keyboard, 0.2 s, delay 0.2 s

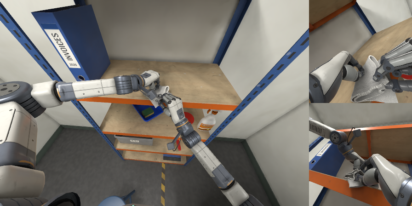R 20 340 336, -64 12 76, 2 -98 17, 0, tips 16 39 123, 16 59 124, 7 43 72, -10 41 64, -22 39 58. L 14 342 423, 28 88 38, -51 47 -72, 0, tips 14 -41 124, 18 -50 125, 7 -45 63, -10 -43 56, -22 -42 51. Camera 1666, 0 74 67, 100 0 0

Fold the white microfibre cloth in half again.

R> d6 r1 s8 thumb 0 -4 1 index -1 3 1 middle 0 0 -1 ring 0 0 -1
